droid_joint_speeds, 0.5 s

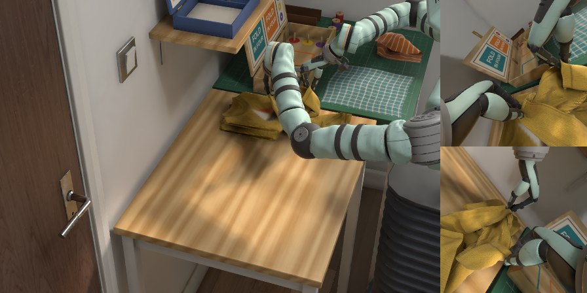R joints 71 64 -58 121 75 -87 88, 522 -155 98, 2 0 -100, 98 22 1, 0, tips 12 33 106, 15 44 106, 4 44 106. L joints 77 16 -37 72 77 -88 29, 610 -63 113, 2 0 -100, -63 77 -1, 0, tips 13 -33 106, 18 -44 106, 2 -39 106. Torso joints 189. Base. Camera -100 1563 1268, 38 -69 -61, -88 -47 -1

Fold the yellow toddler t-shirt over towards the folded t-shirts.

[0.04, -0.04, 0.06, -0.20, 0.06, 0.21, -0.44, 1.00, 0.000, 0.000, 0.000, 0.000, 0.000, 0.000, 0.000, 0.000, 0.000, -0.03, 0.10, 0.01, 0.13, -0.07, -0.04, 0.17, 1.00, 0.000, 0.000, 0.000, 0.000, 0.000, 0.000, 0.000, 0.000, 0.000, 0.000, 0.000, 0.000, 0.000]
